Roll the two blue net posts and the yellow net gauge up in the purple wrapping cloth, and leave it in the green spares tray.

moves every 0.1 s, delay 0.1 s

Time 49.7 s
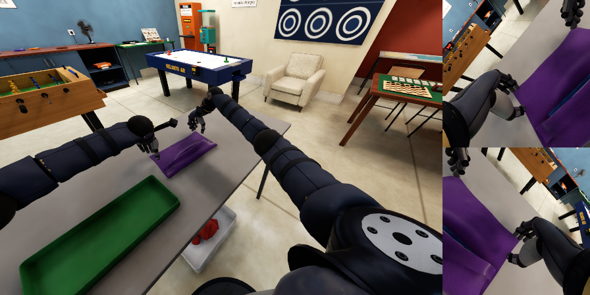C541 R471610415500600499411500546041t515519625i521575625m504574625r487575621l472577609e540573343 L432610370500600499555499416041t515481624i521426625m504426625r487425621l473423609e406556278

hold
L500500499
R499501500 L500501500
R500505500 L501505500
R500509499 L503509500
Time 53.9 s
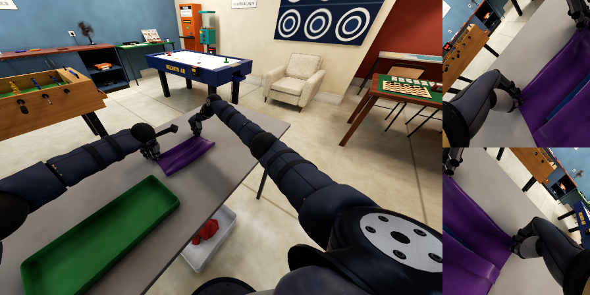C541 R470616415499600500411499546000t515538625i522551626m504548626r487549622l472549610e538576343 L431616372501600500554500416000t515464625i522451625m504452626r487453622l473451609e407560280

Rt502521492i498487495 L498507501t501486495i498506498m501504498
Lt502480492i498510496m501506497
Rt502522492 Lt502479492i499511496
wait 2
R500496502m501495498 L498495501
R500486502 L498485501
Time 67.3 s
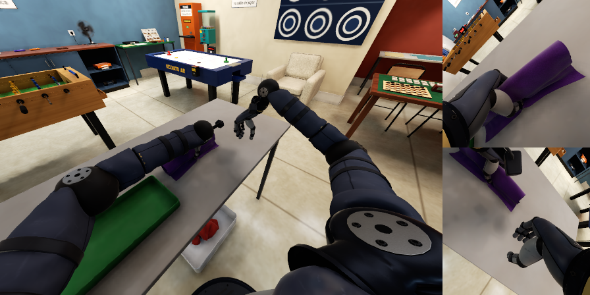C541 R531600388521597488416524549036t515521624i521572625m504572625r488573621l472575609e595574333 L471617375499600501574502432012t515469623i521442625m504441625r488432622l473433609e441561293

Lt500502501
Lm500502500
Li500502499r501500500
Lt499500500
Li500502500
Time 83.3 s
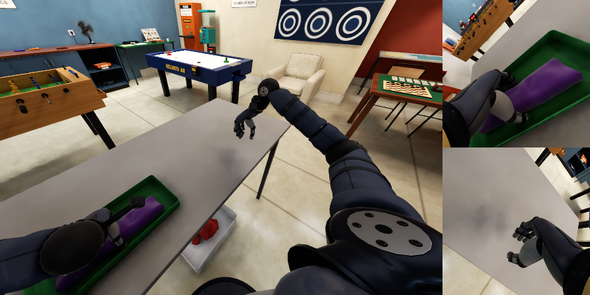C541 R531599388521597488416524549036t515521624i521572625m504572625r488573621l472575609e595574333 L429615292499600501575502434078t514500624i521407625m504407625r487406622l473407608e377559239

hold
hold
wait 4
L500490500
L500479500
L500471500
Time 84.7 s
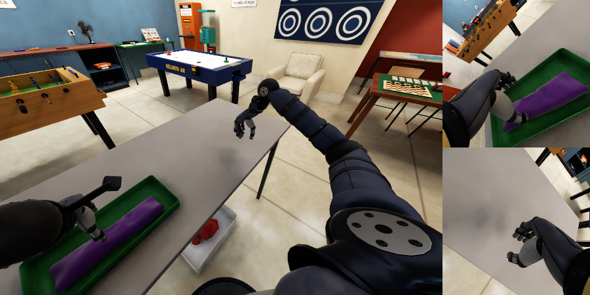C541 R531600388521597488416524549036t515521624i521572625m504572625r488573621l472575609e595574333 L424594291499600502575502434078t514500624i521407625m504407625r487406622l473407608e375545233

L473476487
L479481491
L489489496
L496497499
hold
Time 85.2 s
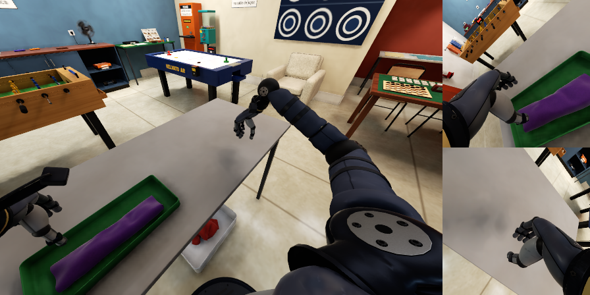C541 R531599388521597488416524549036t515521624i521572625m504572625r488573621l472575609e595574333 L414584286499600501575502434078t514500624i521407625m504407625r487406622l473407608e372542215

hold
hold
hold
hold
hold
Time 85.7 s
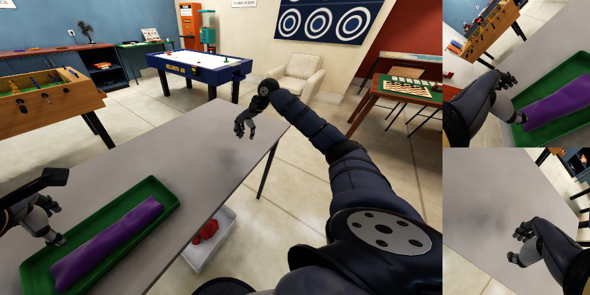C541 R531599388521597488416524549036t515521624i521572625m504572625r488573621l472575609e595574333 L414584286499600501575502434078t514500624i521407625m504407625r487406622l473407608e372542215

hold
hold
hold
hold
hold
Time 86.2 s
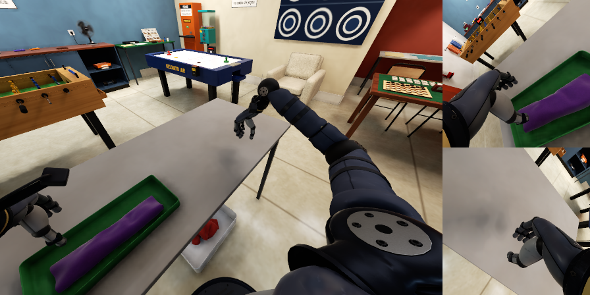C541 R531599388521597488416524549036t515521624i521572625m504572625r488573621l472575609e595574333 L414584286499600501575502434078t514500624i521407625m504407625r487406622l473407608e372542215

done
